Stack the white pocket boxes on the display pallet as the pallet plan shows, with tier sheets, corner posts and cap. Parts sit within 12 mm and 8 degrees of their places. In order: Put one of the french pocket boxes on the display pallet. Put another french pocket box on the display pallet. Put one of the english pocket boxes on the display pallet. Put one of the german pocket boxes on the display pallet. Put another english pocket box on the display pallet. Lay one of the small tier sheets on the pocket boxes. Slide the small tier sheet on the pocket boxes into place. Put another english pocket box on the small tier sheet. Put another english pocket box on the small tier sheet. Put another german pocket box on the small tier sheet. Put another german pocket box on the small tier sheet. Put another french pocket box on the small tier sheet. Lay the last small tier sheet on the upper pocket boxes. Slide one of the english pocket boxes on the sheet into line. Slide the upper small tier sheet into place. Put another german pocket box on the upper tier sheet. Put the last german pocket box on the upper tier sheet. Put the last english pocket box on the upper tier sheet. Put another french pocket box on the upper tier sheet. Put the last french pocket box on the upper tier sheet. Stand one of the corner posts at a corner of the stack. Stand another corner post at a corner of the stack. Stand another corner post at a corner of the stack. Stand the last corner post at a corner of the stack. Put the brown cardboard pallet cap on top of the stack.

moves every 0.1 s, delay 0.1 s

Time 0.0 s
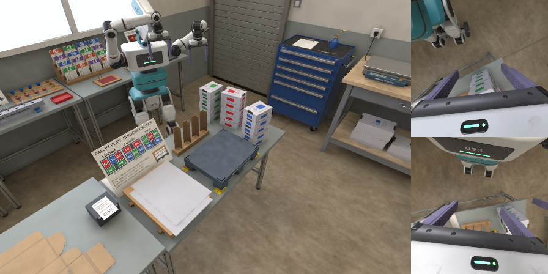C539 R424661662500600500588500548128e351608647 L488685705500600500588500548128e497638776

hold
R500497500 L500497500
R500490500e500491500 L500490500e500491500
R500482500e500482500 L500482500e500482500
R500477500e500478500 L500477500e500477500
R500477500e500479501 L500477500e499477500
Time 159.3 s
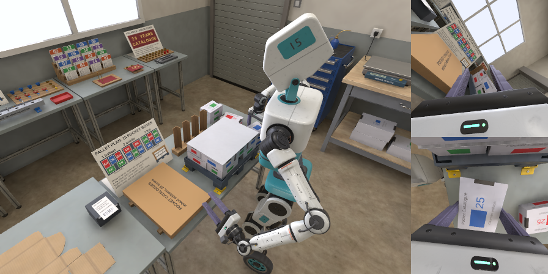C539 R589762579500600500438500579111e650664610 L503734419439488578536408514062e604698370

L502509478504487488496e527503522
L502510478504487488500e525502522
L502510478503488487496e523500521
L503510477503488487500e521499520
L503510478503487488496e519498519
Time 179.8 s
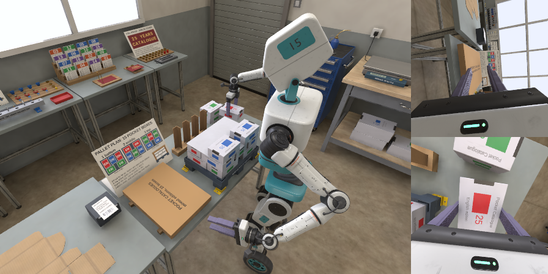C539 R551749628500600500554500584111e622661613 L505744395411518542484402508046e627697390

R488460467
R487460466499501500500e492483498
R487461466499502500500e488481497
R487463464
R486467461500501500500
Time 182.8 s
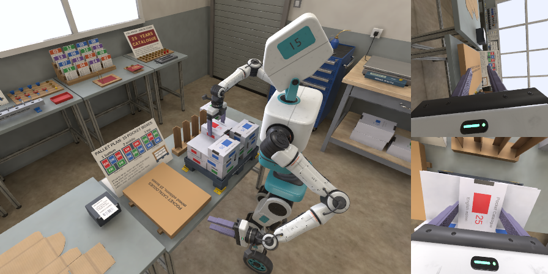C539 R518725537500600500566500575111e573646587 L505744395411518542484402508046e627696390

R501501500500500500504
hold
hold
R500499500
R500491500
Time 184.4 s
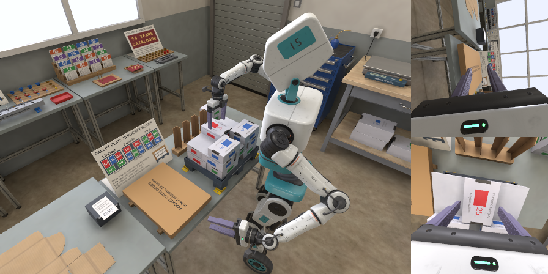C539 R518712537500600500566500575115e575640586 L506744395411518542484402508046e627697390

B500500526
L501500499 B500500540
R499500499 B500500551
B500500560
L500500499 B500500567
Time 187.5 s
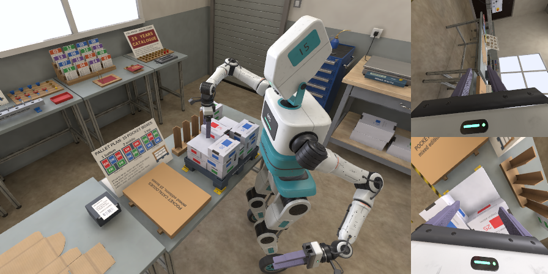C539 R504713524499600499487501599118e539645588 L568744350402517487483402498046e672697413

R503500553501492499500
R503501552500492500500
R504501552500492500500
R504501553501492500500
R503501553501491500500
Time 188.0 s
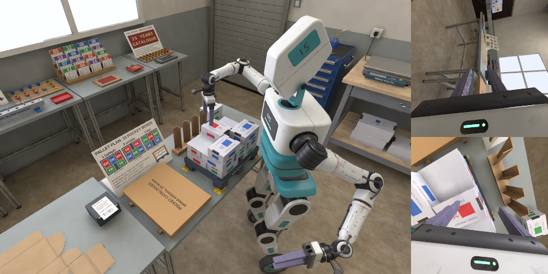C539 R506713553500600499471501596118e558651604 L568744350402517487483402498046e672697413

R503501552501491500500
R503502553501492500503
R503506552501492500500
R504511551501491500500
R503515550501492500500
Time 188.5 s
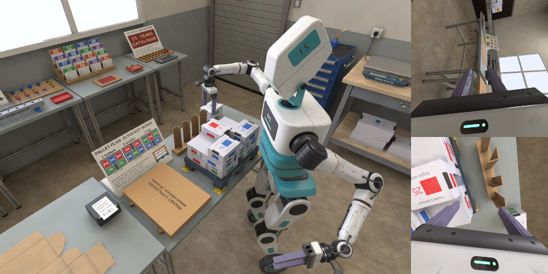C539 R508715582500600499456501590118e575657611 L568744350402518487483402498046e672697413

R503519549501492500500
R503522548501492500500
R503523547500492500500
R503523547500493500500
R503523547501493500500
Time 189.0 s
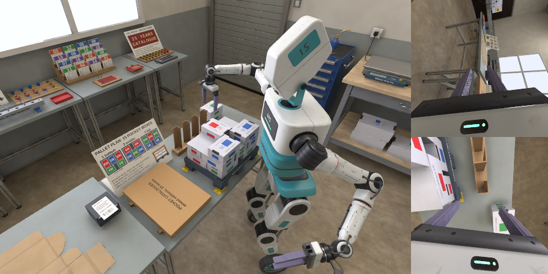C539 R510726608500600499443501582121e584661613 L568744350402518487483402498046e672697413

R503523547501492500500
R502523546501492501500
R502524546501492501500
R503524546501492500503
R502523546501493500500
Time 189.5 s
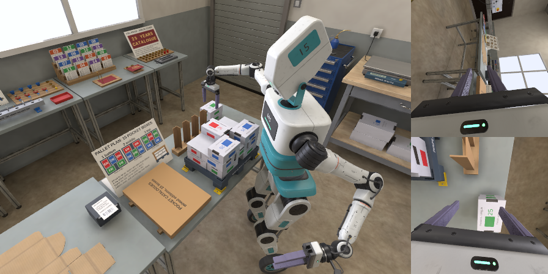C539 R511739634501600499431501573121e583662613 L568744350402517487483402498046e672697413

R501521543501493501500e478499495 Le500500501
R501517534501494501500
R499510524501496501500
R500506512
hold
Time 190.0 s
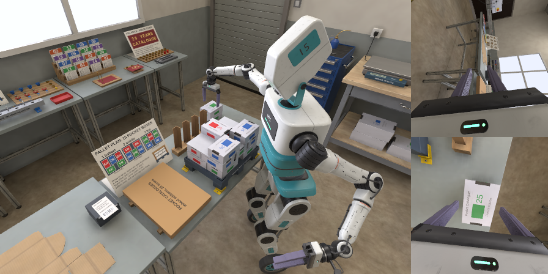C539 R513748652500600499424501565124e572662610 L568744350402518487483402498046e672697413

hold
hold
R502509499500501500500
R503517499
R503523500500501500500
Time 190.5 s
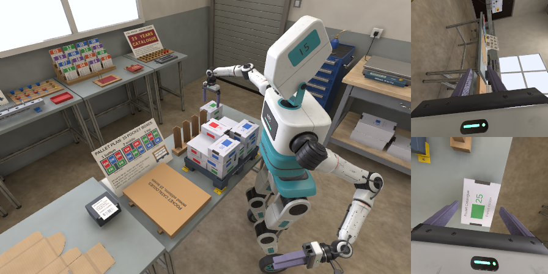C539 R513751653500600500425500566124e571663610 L568744350402518487483402498046e672697413

R501524500
R500522500
R499517500
R500509500
hold
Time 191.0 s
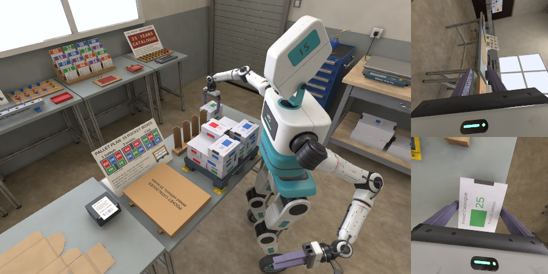C539 R513762653500600500425500566124e567666609 L568744350402518487483402498046e672697413

hold
R500500500500500500460
R500500500500500500460
R500500500500500500460
hold
R500500500500500500460
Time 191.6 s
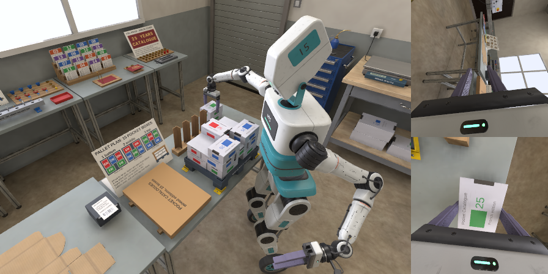C539 R513762653500600500425500566111e567667609 L568744350402518487483402498046e672697413

R500500500500500500490
R500500500500500500490
R500500500500500500490
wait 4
R500493500
R500483499
R499467498
R499453495
R498449486500504501500
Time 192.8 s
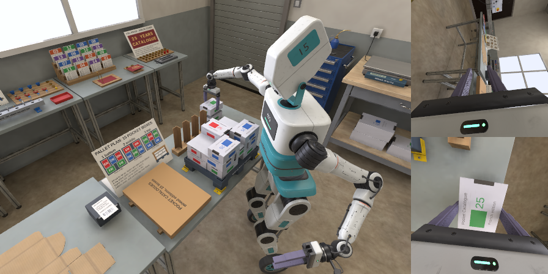C539 R514756653501600500425500566111e571664610 L568744351402518487483402498046e672697413

R497451477500508500500
R496454470499510500500
R496457465499511500500
R496460461499512500500
R495462459499512500500
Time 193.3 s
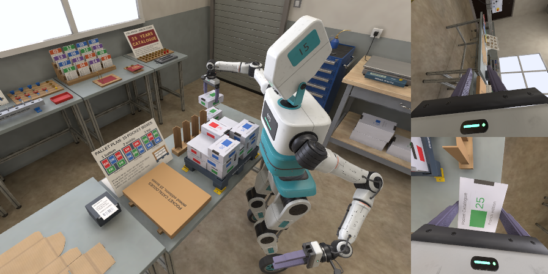C539 R512729638500600501437500578111e582661613 L568744350402518487483402498046e672697413

R494467456499513500500
R494472452500515500500
R494477449500516500500
R494480447499516500500
R493483447499516500500
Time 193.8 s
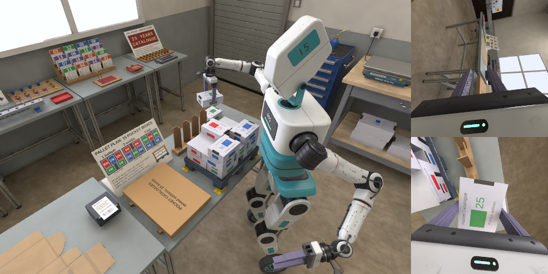C539 R509714613500600501462499592111e583660613 L568744350402518487483402498046e672697413

R494484447499516500500
R494484446499516500500e484490496
R494485446499516500500e481488494
R494487446499516500500e478487493
R494489446499516500500
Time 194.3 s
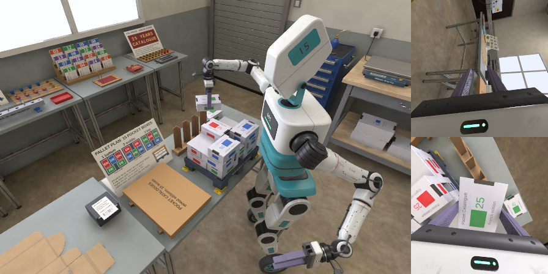C539 R505707585500600500492499600111e575656611 L568745350402518487483402498046e672696413

R494491445499517500500
R494493445500517500500
R494494446500516500500
R494494446499516500500
R494494446499517500500e469483478
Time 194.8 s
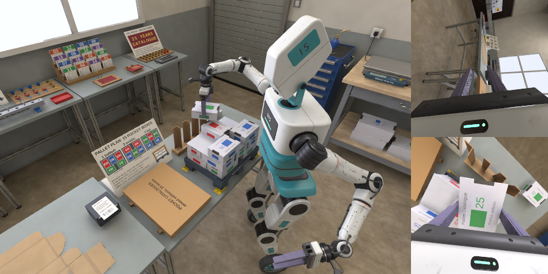C539 R502704558500600501522499598111e560649604 L568744350402518487482402498046e672697413

R494494446499517500500
R494494446500517500500
R495495447500517500500
R494498450499517501500
R495503455499516501500
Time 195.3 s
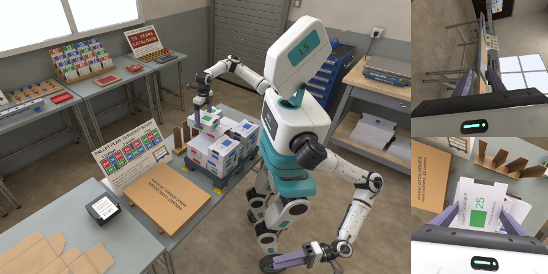C539 R499702529501600501552499585111e542641590 L568744350402518487482402498046e672697413

R497514467499511500500e483498478
R498526480500505500500e488506487
R499532492e492511494
R500533499e496512500
R500528501e498512502
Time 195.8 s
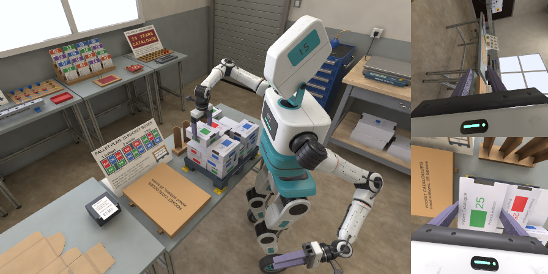C539 R497715513500600500566500575111e532642579 L568744350402518487482402498046e672697413

R500521501e498509500
R501514500e499505500
R501509500
hold
R500499500
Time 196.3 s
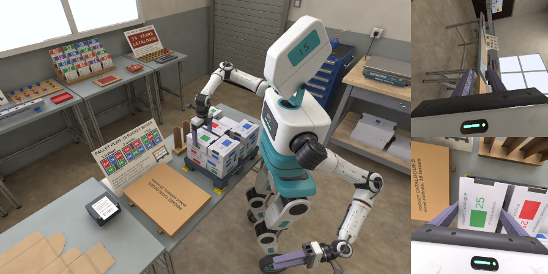C539 R497725513500600500566500575111e531647579 L568744350402518487483402498046e672697413

hold
hold
R500500500500500500510
R500500500500500500504
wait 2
R501498500
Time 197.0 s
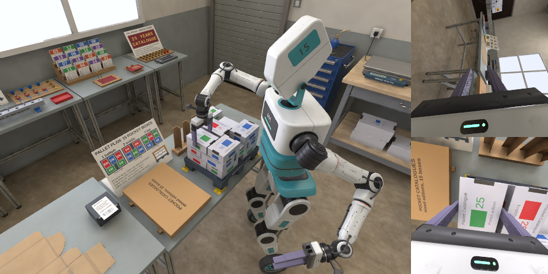C539 R497725513500600500566500575121e531647579 L568744350402518487483402498046e672697413

R500491500
R500483500
R501477500
R501474502500499500500
R501475511500497500500
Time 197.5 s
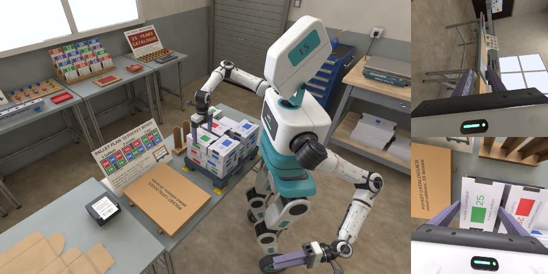C539 R497719513500600500566500575115e532645580 L568744350402518487483402498046e672697413

R502478523500493500500
R504488536500488500500
R505498546500485500503
R506503550500484499500
R506504550500484499500e531509529
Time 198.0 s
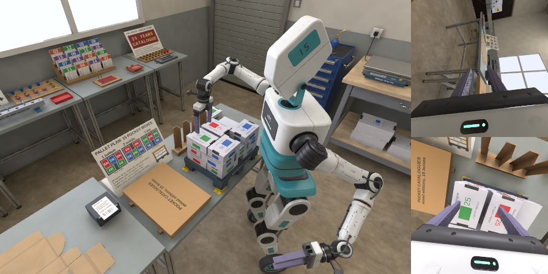C539 R499710525499600500555501584115e542645591 L568744350402517487483402498046e672697413

R506503550501484500500e532508526
R506503551501484500500e532510523
R506503550501484500500
R505503550501484500500
R505504550501484500500
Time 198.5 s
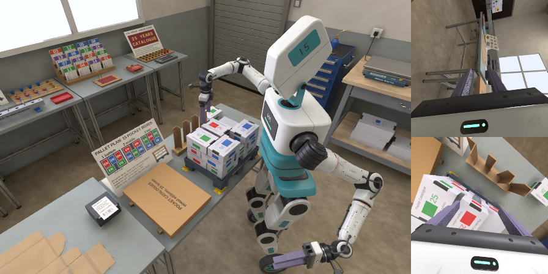C539 R502712556500600499524501597118e560651605 L568744350402518487483402498046e672697413

R506506550500484500500
R506510549500484500500
R505513549501484500500
R505517547501485500500
R505521545501485500500
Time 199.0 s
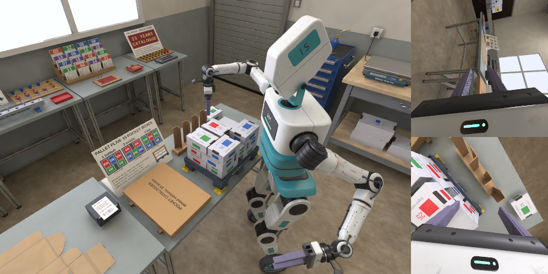C539 R505715581500600499496501600118e575657611 L568744350402517487483402498046e672697413

R505524544501485500500
R504525544501486500503
R505527543500486500500
R505528542500487500500
R505529541501487501500
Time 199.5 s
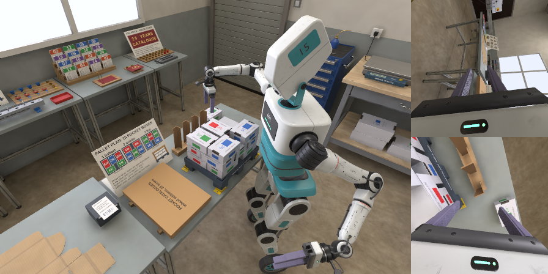C539 R508729608500600499466501594118e583661613 L568744350402518487483402498046e672697413

R504530540501487501504
R504530540501487500500
R504530540501487500500
R504530540500487501500
R504530540500487501500
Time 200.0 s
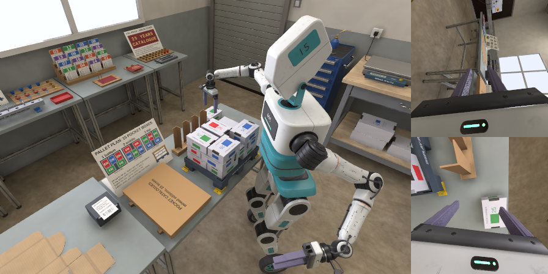C539 R511746630501600499444501583122e582662613 L568744350402518487483402498046e672697413

R504529539501487501500e478502495 Le500500500
R503527536501488501500
R502519529501490501500
R502515520501493500500
R500508510
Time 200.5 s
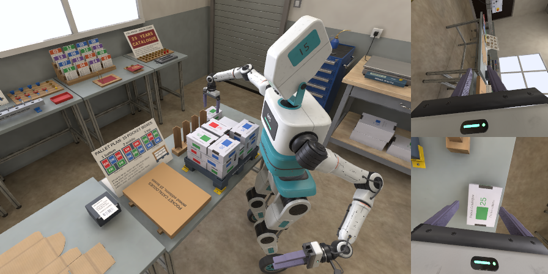C539 R513761650500600499427501568122e570665609 L568744350402518487483402498046e672697413

R500503503501499500500
hold
hold
hold
hold
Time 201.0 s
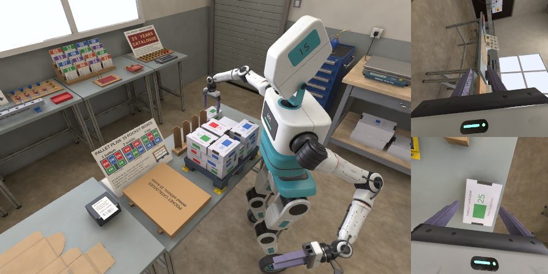C539 R513763653500600500425500566122e567666608 L568744350402518487483402498046e672697413

hold
R501500500
hold
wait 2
R499508502500501500500
R498517504
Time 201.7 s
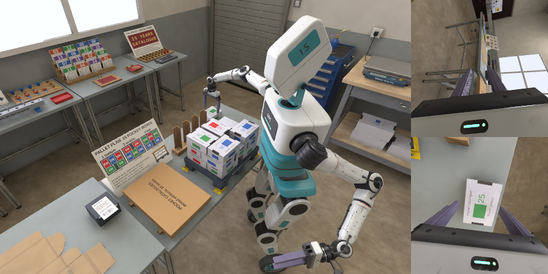C539 R514763653500600500425500566122e567666609 L568744350402518487483402498046e672697413

R498523503500501500500
R499524501
R500521500
R500517500500500500500
R500510500
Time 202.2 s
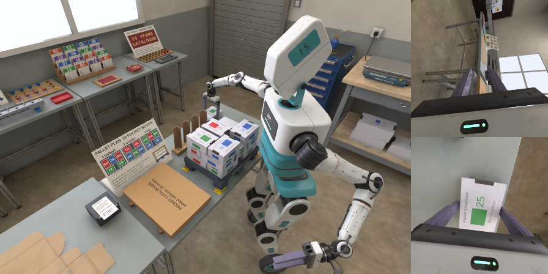C539 R513775654500600500426500567122e560674604 L568744350402518487483402498046e672697413

hold
hold
R500499501500500500460
R500500501500500500460
R500500500500500500460
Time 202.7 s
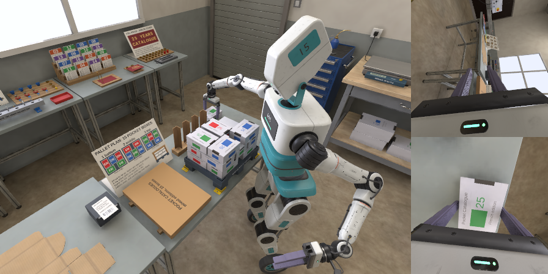C539 R513776654500600500426500567122e559677603 L568744350402518487483402498046e672697413

R500500499500500500460
R500500499500500500490
R500500499500500500490
R500500500500500500490
hold
hold
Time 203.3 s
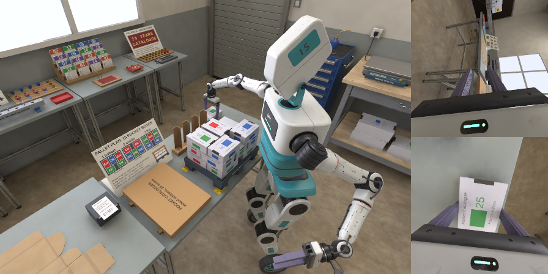C539 R513776654500600500426500567111e559677603 L568744350402518487483402498046e672697413

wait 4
R499500500
hold
hold
R499493500
R500483500
R501467498500501500500
